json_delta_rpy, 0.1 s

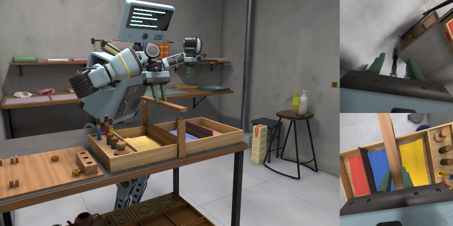R 469 -416 200, 30 -22 -93, -59 -81 0, 27. L 402 165 257, 0 0 -100, -2 -100 0, 60. Base. Camera 927 -1371 377, -39 90 -21, 92 40 -1

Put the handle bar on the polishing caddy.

{"right": {"position": {"x": 0.1, "y": 1.2, "z": -1.3}, "grip": 0.00}}
